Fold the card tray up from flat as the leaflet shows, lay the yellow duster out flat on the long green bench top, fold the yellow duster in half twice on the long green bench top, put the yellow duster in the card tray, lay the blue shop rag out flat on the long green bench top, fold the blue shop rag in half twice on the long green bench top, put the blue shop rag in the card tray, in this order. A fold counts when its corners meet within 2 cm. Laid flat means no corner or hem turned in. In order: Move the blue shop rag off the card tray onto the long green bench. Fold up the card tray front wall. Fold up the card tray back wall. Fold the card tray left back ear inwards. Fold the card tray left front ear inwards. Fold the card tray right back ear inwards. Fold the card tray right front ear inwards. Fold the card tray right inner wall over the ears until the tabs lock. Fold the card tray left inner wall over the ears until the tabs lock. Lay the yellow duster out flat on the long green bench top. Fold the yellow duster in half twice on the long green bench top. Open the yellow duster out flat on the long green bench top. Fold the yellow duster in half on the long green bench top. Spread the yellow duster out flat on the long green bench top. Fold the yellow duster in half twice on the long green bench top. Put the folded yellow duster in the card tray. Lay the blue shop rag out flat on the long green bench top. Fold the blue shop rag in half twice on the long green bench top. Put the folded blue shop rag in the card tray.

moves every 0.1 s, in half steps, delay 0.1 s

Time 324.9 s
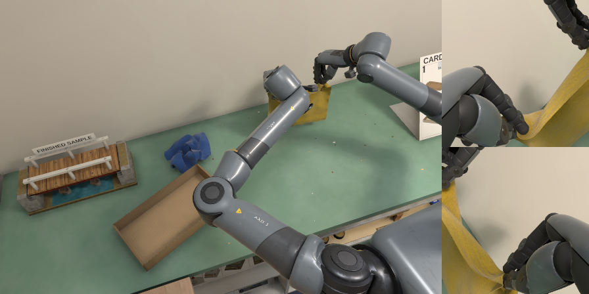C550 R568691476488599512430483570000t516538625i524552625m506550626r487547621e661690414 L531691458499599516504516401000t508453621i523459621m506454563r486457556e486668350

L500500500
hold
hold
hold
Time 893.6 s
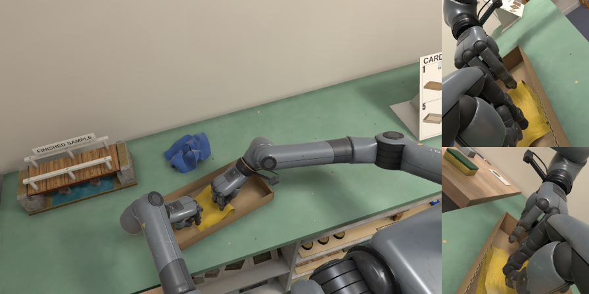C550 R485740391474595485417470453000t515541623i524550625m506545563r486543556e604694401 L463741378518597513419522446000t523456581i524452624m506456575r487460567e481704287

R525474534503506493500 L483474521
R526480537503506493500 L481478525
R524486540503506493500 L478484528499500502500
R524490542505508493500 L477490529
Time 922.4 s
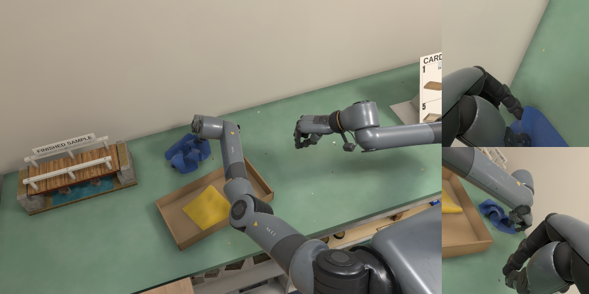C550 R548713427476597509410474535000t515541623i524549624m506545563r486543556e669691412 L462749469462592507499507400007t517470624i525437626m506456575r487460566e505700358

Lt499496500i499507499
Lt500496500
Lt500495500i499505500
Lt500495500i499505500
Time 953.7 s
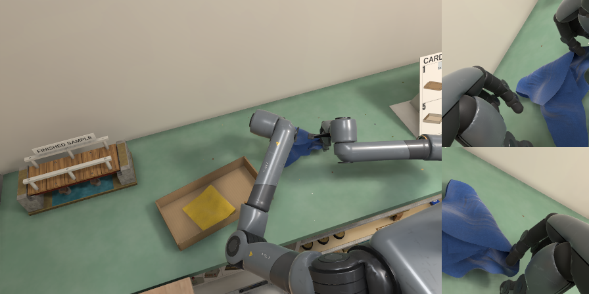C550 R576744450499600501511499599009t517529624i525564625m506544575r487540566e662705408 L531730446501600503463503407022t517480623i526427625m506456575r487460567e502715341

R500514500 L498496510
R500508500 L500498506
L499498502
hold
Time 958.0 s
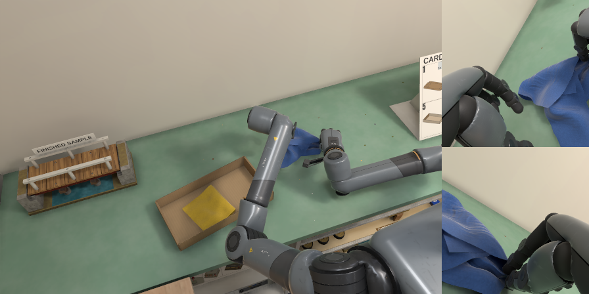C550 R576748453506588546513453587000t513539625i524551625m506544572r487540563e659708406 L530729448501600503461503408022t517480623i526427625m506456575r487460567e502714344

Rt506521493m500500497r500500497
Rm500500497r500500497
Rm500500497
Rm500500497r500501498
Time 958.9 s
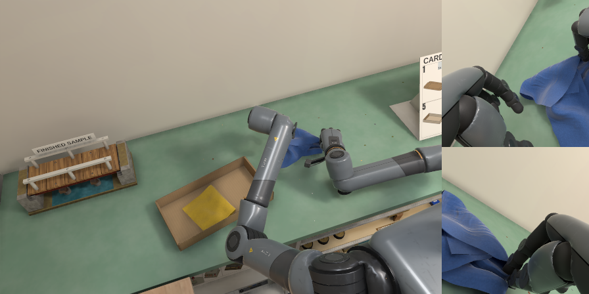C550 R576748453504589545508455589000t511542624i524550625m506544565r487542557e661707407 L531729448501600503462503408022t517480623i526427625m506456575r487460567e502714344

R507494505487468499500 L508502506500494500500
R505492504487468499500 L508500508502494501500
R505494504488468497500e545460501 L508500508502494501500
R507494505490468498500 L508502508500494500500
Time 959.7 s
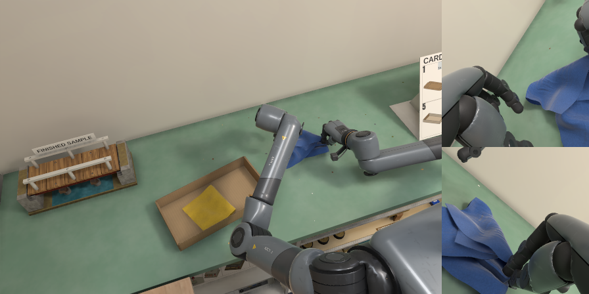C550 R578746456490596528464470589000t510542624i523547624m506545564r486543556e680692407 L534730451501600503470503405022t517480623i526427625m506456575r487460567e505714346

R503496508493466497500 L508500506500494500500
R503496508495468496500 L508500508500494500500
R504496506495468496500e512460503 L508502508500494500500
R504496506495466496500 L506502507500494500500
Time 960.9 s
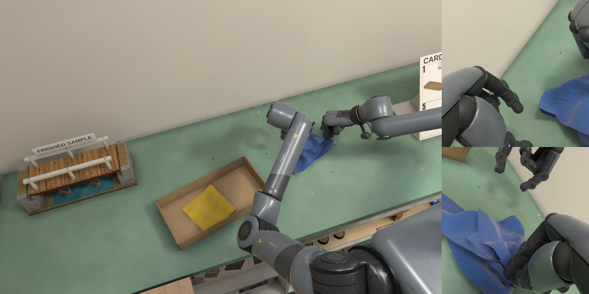C550 R579744460488599506410487541000t509544623i523544623m506545564r486543556e681665410 L539730456501600504484504401022t517480623i526427625m506456575r487460567e510714350

R502498505497480497500e469456511 L506500502500496500500
R501498503497484497500 L504502502
hold
hold
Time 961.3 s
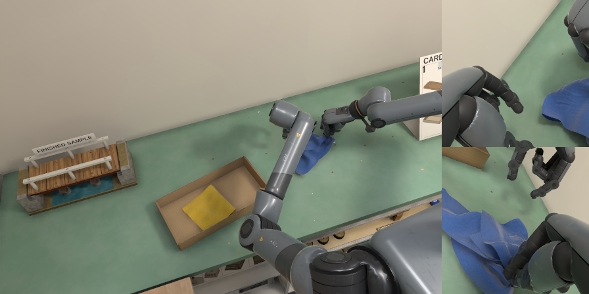C550 R580743461489599503404489527000t509544623i523544623m506545564r486543556e676656413 L540730457501600503486503401022t517480623i526427625m506456575r487460567e511714351

hold
hold
R500500500503500503500 L505500493506496500500
R503500499502498510500 L513502484513494499500
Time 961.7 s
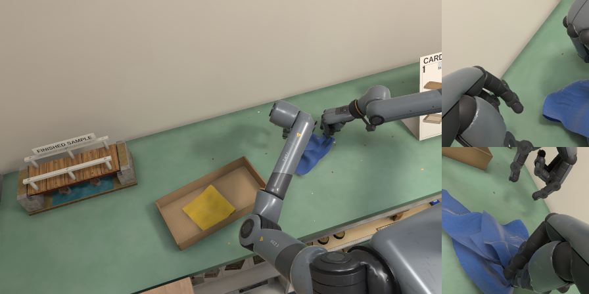C550 R580743461489599502404489526000t509544623i523544623m506545564r486543556e675656413 L540730457501600504486504401022t517480623i526427625m506456575r487460567e511714351

R505500498503498514500 L521502474522492500500
R505498498505498519500 L527502470526492500500
R505500498504498521500 L530502469529490499500
R505500498504498521500 L532502470529490499500
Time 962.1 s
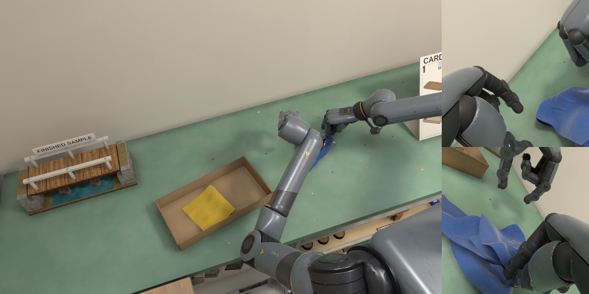C550 R580743461478597505406477524000t509544623i523544623m506545564r486543556e679659411 L545731452500598520492520402022t517480623i526427625m506456575r487460567e511721343

R504500500505498519500 L534504471529490499500
R504500500505498519500 L533508473529490499500
R504502500505498519500 L532514474530490500500
R504502500505496519500 L528522479530492500500
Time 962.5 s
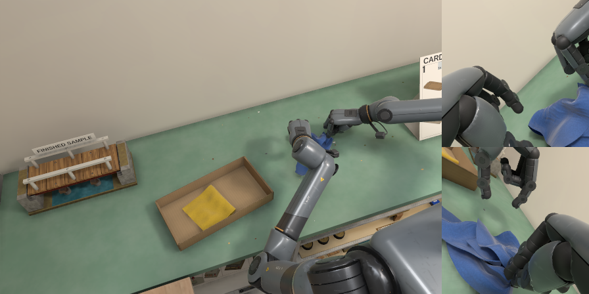C550 R580743461463593508410463521000t509544623i523544623m506545564r486543556e685668408 L552732447499591541500541409022t517480623i526427625m506456575r487460567e516730331

R503500499505496519500 L527526483528492501500
R504500500506498518500 L522528488523492501500
R504500500503500514500 L518524492517494501500
R502500501502500510500 L513516495513498501500
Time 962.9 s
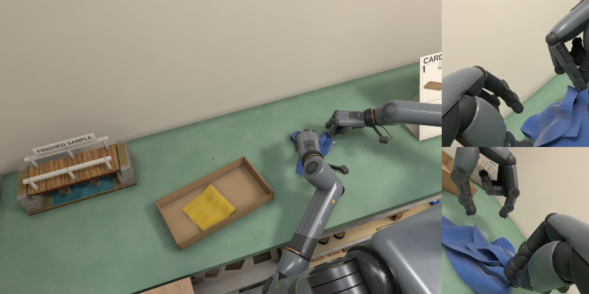C550 R581743461451587511415450518000t509544623i523544622m506545564r486543556e690680403 L557737444496582557505557418022t517480623i526427625m506456575r487460567e523738320

R500500500 L506510496
hold
hold
R500500500
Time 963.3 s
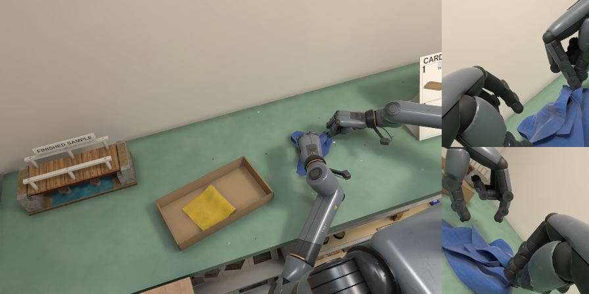C550 R581743461449585512417448517000t509544623i523543622m506545564r486543556e691684401 L558738443495579561505561421022t517480623i526427625m506456575r487460567e526739317

hold
hold
hold
hold
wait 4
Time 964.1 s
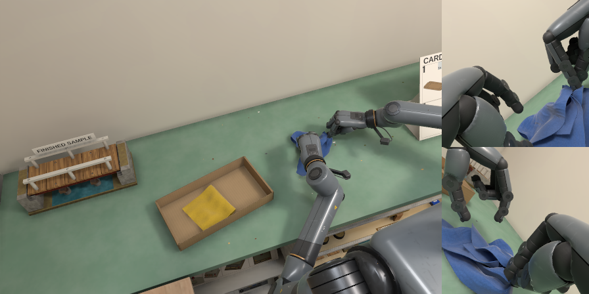C550 R581743461449585511417448517000t509545623i523543622m506545564r486543556e691684401 L558738443495579561505561421022t517480623i526427625m506456575r487460567e526739317

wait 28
L502502501
L506506502
L508512501
L508514501
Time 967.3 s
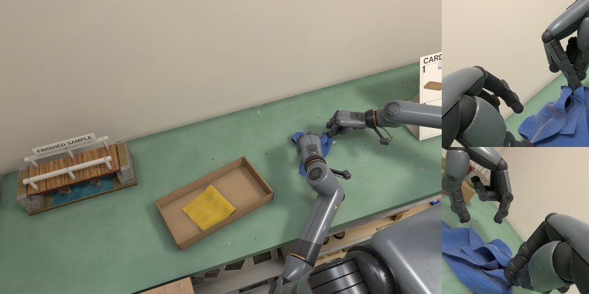C550 R581743461449585511417448517000t509546623i523541621m506546564r486543556e691684401 L559739443495579560505561421022t517480623i526427625m506456575r487460567e527739317

L507512505e503498503
L502510510e494494510
L498506514e485492515
L496502516e483492519
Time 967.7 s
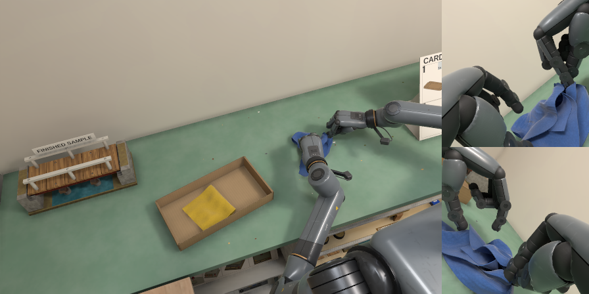C550 R581743461449585511417448517000t509546622i523541621m506546564r486543556e691684401 L560742445495579561505561421022t517480623i526427625m506456575r487460567e527739318

L496500516
L496500514
L498498510
L497498507
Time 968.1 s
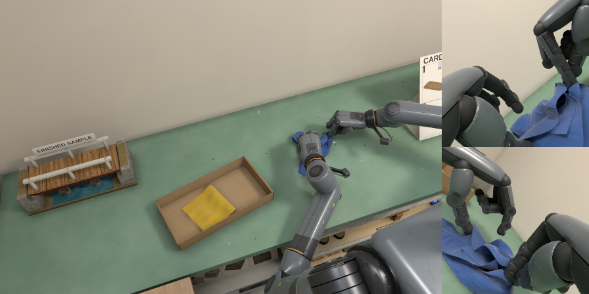C550 R581743461449585511417448517000t509546622i523541621m506546564r486543556e691684401 L559742448495579560505561421022t517480623i526427625m506456575r487460567e525738321

L498500504
hold
hold
L499500502496498498500
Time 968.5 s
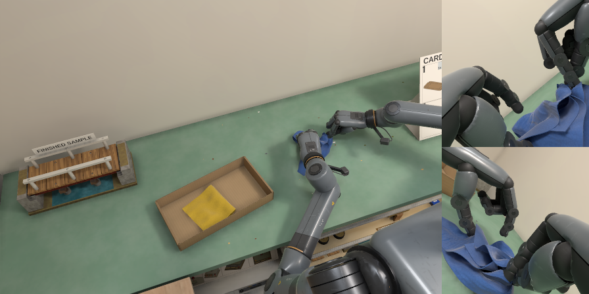C550 R581743461449585511417448517000t509546622i523541621m506546564r486543556e691684401 L559742449495579561505561421022t517480623i526427625m506456575r487460567e525737322

L498500504488496497500
L498500506481496499500
L499500508477496499500e491484537
L499502508475496498500e482478544
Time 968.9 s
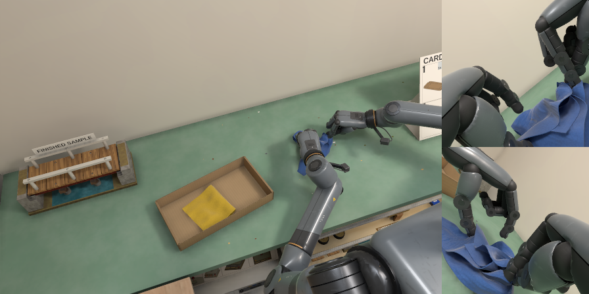C550 R581743461449585511417448517000t509546622i523541621m506546564r486543556e691684401 L559742450495584554508554416022t517480623i526427625m506456575r487460567e525736325

L497502507473496497500e478474547
L497502507476496496500
L498500506479496498500
L500500504484496498500e497482529
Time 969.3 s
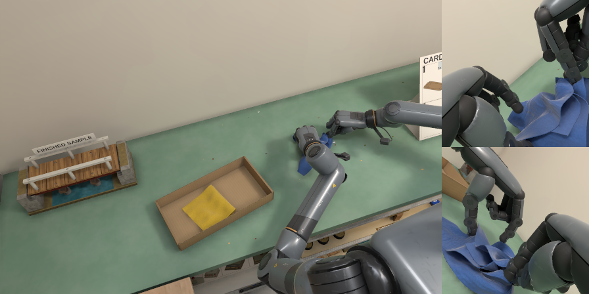C550 R581743461449585511417448517000t509546622i523541621m506546564r486543556e691684401 L558743451495593537511538408022t517480623i526427625m506456575r487460567e522732334

L500500504487498499500
hold
hold
hold
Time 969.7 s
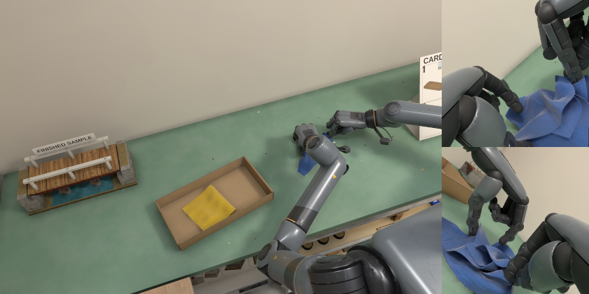C550 R581743461449585511417448517000t509546622i523541621m506546564r486543556e691684401 L558743451496596528513529405022t517480623i526427625m506456575r487460567e522729339

Lt500497500i500502500
L499500497t500494500i500504500
L500500496i500504500
Lt500496500i500504500
L502502496t500496500i500505500
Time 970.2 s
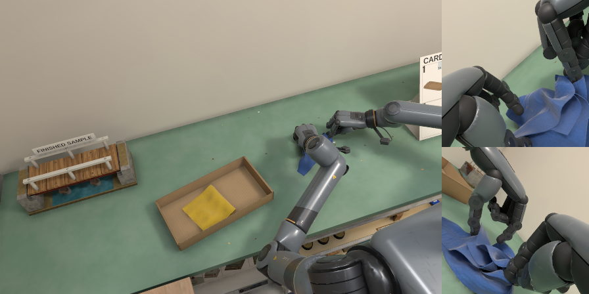C550 R581743461449585511417448517000t509546622i523541621m506546564r486543556e691684401 L558743451496596529513529405015t517475623i526431625m506456575r487460567e522729338

L502502496
Lt500496500i500505500
L499500497t500497500i500505500
L500500496t500497500i500505500
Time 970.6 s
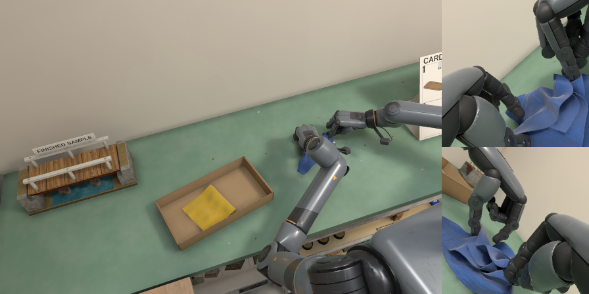C550 R581743461449585511417448517000t509546622i523541621m506546564r486543556e691684401 L558744450496596529513529405009t517471623i525436625m506456575r487460567e522730338

L502500496t500496500i500505500e494498500
L502500496t500496500i500505500
L500500496t500496500i500505500
L500502496t500496500i500505500
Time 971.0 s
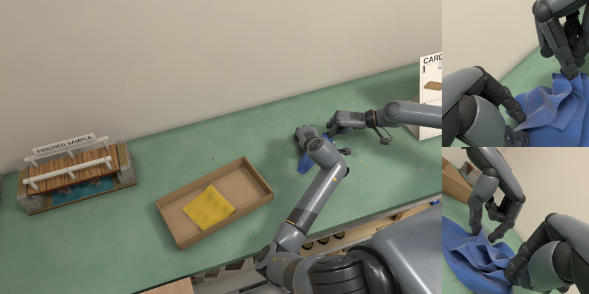C550 R581743461449585511417448517000t509546622i523541621m506546564r486543556e691684401 L559744449496596529513529405002t517467624i524442625m506456575r487460567e521729338

Lt500496500i500505500
L502500496t500496500i500506500
Lt500495500i500506499
Lt500495500i500506498
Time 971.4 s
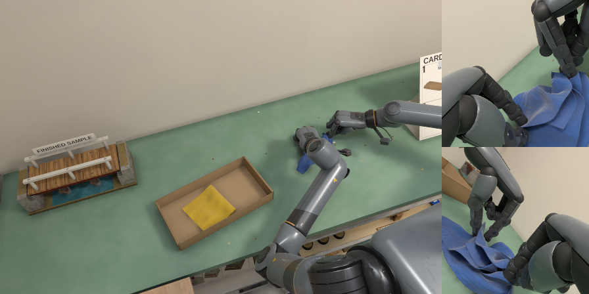C550 R581743461449585511417448517000t509546622i523541621m506546564r486543556e691684401 L559744449496596529513529405000t517463624i524447625m506456575r487460567e521730337

Lt500495500
Lt500493499
Lt501492499i500503499
Lt501493498r500500499
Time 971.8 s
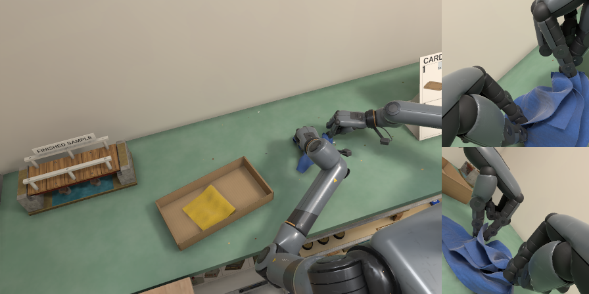C550 R581743461449585511417448517000t509546622i523540621m506546564r486543556e691684401 L559744449496596529513529405000t516461625i524448625m506456575r487460567e521730337

Lt502488496i499510496m500500498r500500498
Lt503482493i499517493m500500497r500500497
Lt503482493i499518492r500500497
Lm500500497r500500497
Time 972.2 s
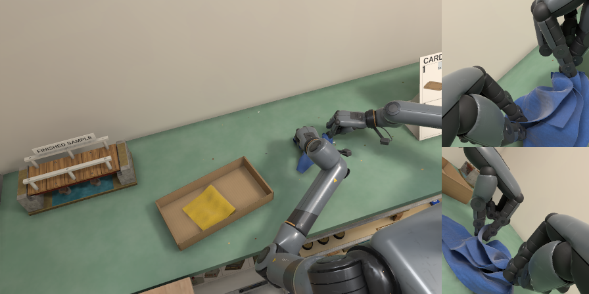C550 R581743461449585511417448517000t509546622i523540621m506546564r486543556e691684401 L559744449496596529513529405000t515459624i524449625m506456573r487460565e521730337

Lm500500497r500500497
Lm500500497r500500497
Lm500500497r500500497
Li499515493m500500497r500500497
R500492500500498500500 L496494498m500500497
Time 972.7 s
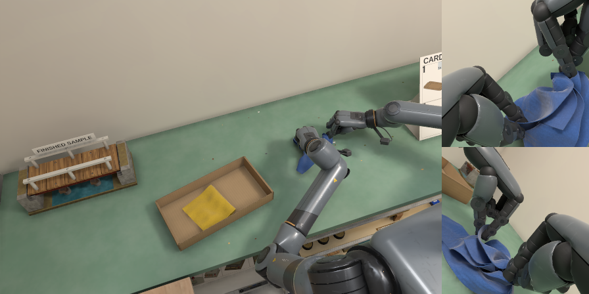C550 R581743461449585511417448517000t509546622i523540621m506546564r486543556e691684401 L559744449496596529513529405000t514458623i524450624m506456569r487460561e521730337

R499482502498496499500 L492484499m500500497r500499498
R497470503499492497500 L487470501m500500497
R496460505500490496500e493472512 L482460501m500499498
R495454507500490494500 L480454500r500499499
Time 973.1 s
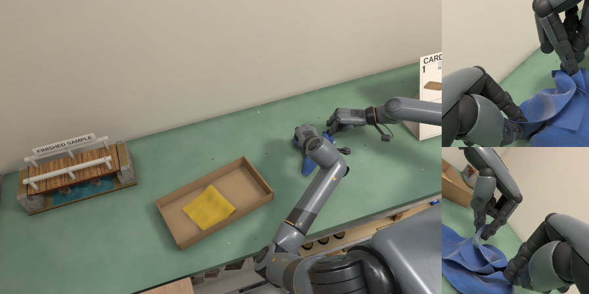C550 R581740461449586509416448515000t509546622i523540621m506546564r486543556e691683402 L557741449495596529513529405000t514457623i524450624m506456565r487459558e520729337

R495452507500490494500 L478454502m500499499
R493454506500490496500 L480452502498498499500r500499499
R491454507500492496500 L480452502r500499499
R489454506502492496500 L481452503r500499499
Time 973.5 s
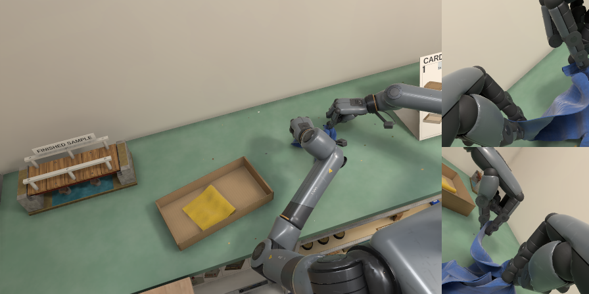C550 R580730462452588506413452508000t510546622i523540621m506546564r486543556e689677404 L553731449496596528514529405000t514457623i524450624m506455563r487458557e518727340

R489454506503494499500 L481454505
R486454507503494499500 L482454508500498500500
R486454507503496497500 L482454508
R484454508504496500500 L482454508500498500500
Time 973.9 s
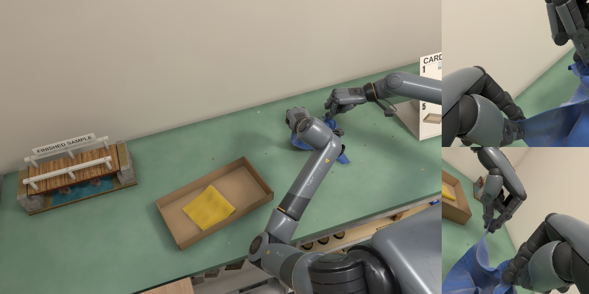C550 R577720464454588505412453503000t510547622i523540621m506546564r486543556e687674406 L548721450496596528514528405000t514457623i524450624m506455563r486457556e517723343

R484456506504496500500 L480456507e487480521
R484456506504496500500e487480510 L479454509500498500500
R484454506505496498500 L479454509
R484454506505496498500 L482454508500498500500
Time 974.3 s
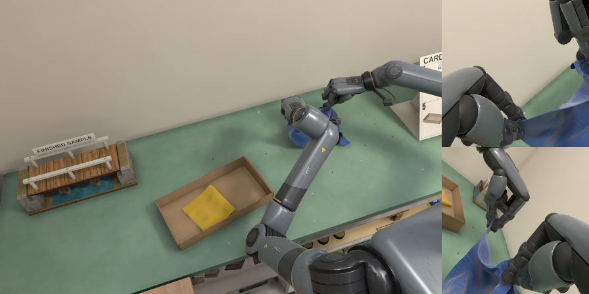C550 R574710466454589506411454499000t510547622i523540621m506546564r486543556e685671408 L544711452495596528516528405000t514457623i524450624m506455563r486457556e514719348

R486456507503496499500 L482454508
R486456507503496499500 L484454508502498501500
R486456507504496500500 L482454508502496501500
R486456507505496498500 L482454506
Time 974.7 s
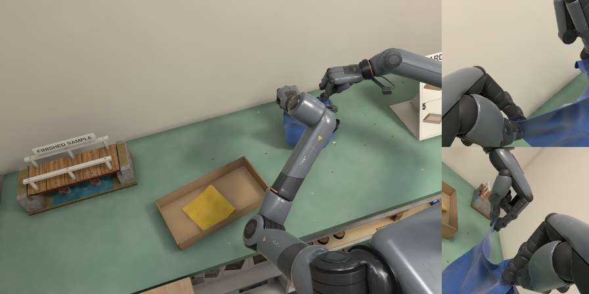C550 R571700467455589507411455495000t510547622i523540621m506546564r486543556e682667410 L540701454495596528517528406000t514457623i524450624m506455563r486457556e514714352

R486454507505496498500 L481454505500498500500
R484454506504496500500 L480454507
R484456508504498500500e481482509 L482454508500498500500
R484458508504498500500 L482456508
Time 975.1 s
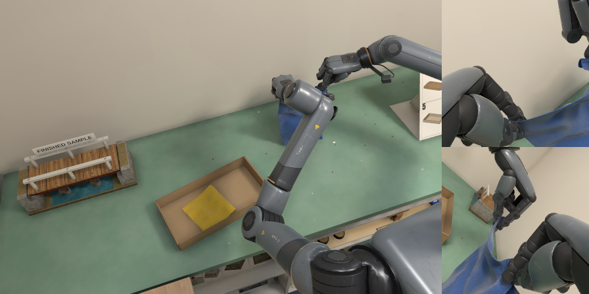C550 R568691469456589509411456491000t510547622i523540621m506546564r486543556e678665412 L536691455494596528518529406000t514457623i524450624m506455563r486457556e513709356

R488460508503496499500 L484458506500498500500
R490466502503496499500 L487464505
R493476501503498499500 L490474502500498500500
R497486501 L493486501
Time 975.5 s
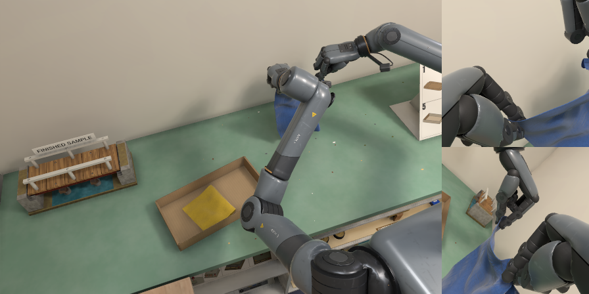C550 R565682470456589510410457487000t510547622i523540621m506546564r486543556e674662414 L533682457494596528519529406000t514457623i524450624m506455563r486457556e512704360

hold
hold
hold
hold
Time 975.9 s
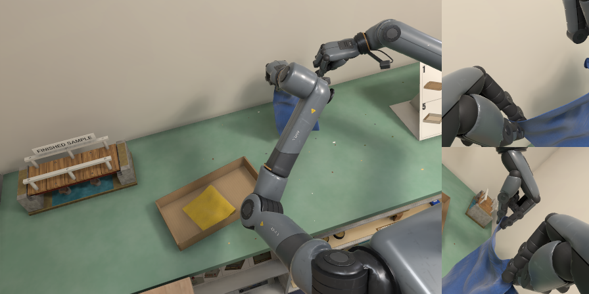C550 R564681471456589511410458487000t510547622i523540621m506546564r486543556e674662414 L532681457494596528520528406000t514457623i524450624m506455563r486457556e512703361

hold
hold
hold
hold
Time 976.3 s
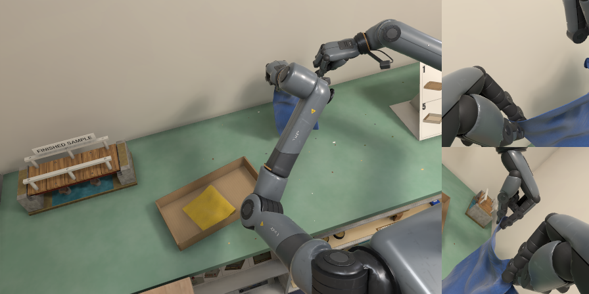C550 R564681471456589511410458487000t510547622i523540621m506546564r486543556e674662414 L532681457494596528520528406000t514457623i524450624m506455563r486457556e512703361

hold
hold
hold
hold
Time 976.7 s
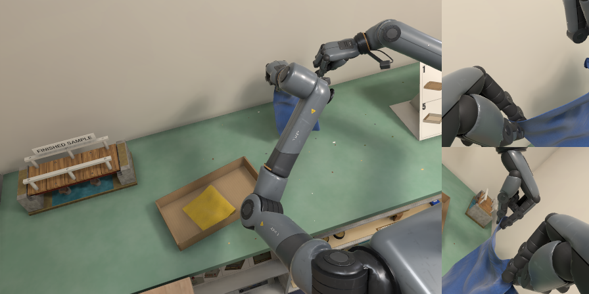C550 R564681471456589511410458487000t510547622i523540621m506546564r486543556e674662414 L532681457494596528520528406000t514457623i524450624m506455563r486457556e512703361

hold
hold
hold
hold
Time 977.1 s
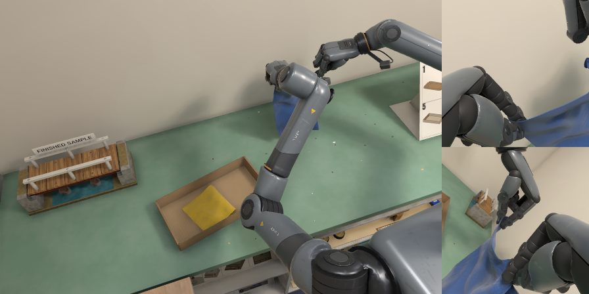C550 R564681471456589511410458487000t510547622i523540621m506546564r486543556e674662414 L532681457494596528520528406000t514457623i524450624m506455563r486457556e512703361

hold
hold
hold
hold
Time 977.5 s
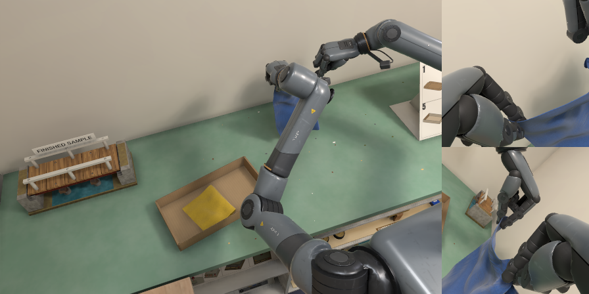C550 R564681471456589511410458487000t510547622i523540621m506546564r486543556e674662414 L532681457494596528520528406000t514457623i524450624m506455563r486457556e512703361

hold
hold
R499500502502504501500 L498500499
R500502504503508499500 L497502501
R501504507503510497500 L495504502
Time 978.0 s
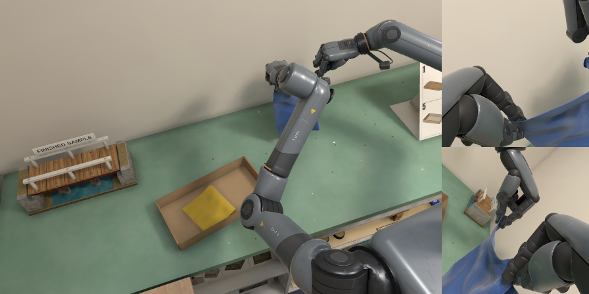C550 R564681471456589512410458488000t510547622i523540621m506546564r486543556e674662414 L532681457494596528520528406000t514457623i524450624m506455563r486457556e512703361

R501504507503514497500 L494504504500498500500
R501506507503516497500 L493504506
R503506508503516499500 L496504505
R503504508503516499500e509482495 L496504505
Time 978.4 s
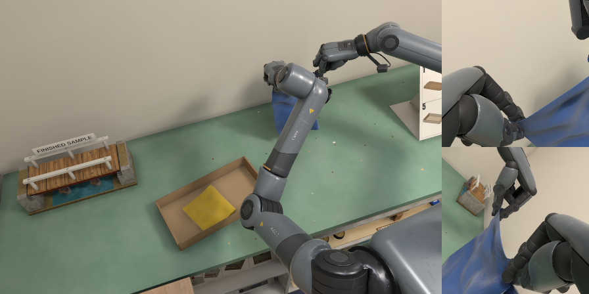C550 R565682473460590518408460497000t510547622i523540621m506546564r486543556e676660413 L531682458494596528521528406000t514457623i524450624m506455563r486457556e512703361

R503504508503516497500 L496504505502498501500
R501504509503514497500 L494504504
R501506509503514497500 L494506504500498500500
R502506510505516498500 L493504506
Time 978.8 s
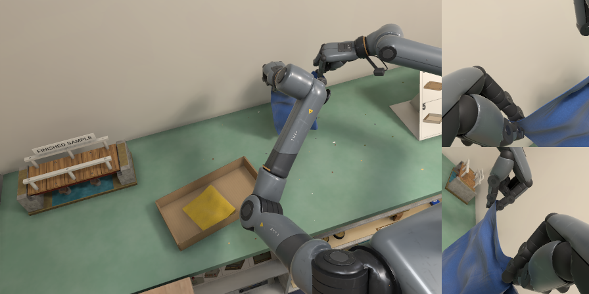C550 R565683475464590524408461506000t510547622i523540621m506546564r486543556e677656412 L529683459493596528522529407000t514457623i524450624m506455563r486457556e512703360

R502506510505516498500 L495504507
R501504507503514499500 L496502505
R502502505503512499500 L497502503500498500500
R502502505503510499500 L497502503
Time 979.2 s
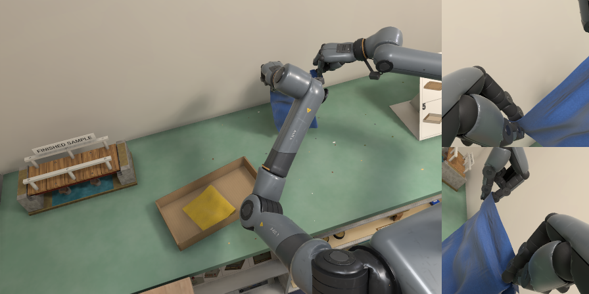C550 R566684477468590530409462515000t510547622i523540621m506546564r486543556e678655411 L528684460493596528522529407000t514457623i524450624m506455563r486457556e512703360

R500502504503506499500 L497502501
hold
R500500500500502500500 L498500499
hold
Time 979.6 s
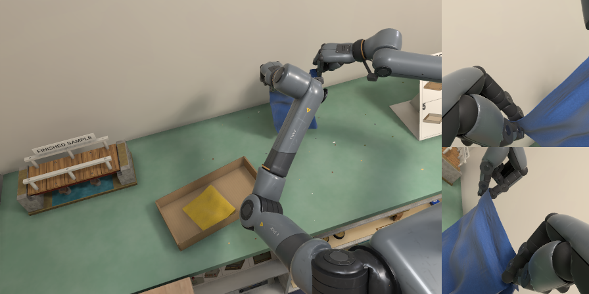C550 R566684478470589533409463518000t510547622i523540621m506546564r486543556e678654411 L528684461493596528523529407000t514457623i524450624m506455563r486457556e512703360

hold
R502500501 L500500500
hold
hold
hold
